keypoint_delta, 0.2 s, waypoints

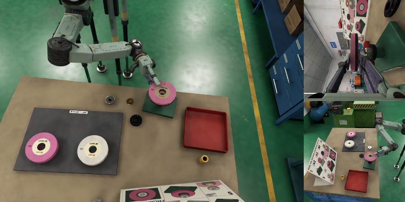R 82 833 558, 46 0 -89, 0 100 0, 20. Camera 951, 6 87 49, 100 -7 0

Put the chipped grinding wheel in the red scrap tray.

R500490501500516500501477500
